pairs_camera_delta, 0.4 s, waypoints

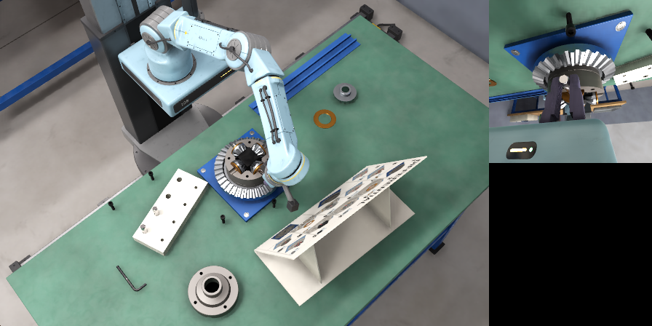R 67 48 1529, -20 23 95, -75 58 -30, 13. Base. Camera 1453, -4 -49 -87

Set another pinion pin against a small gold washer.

position x=-3 y=-1 z=+1 rotation rx=-0.1 ry=+0.1 rz=+0.0 grip=-4 | base forward=+0 left=+0 turn_left=+0.0
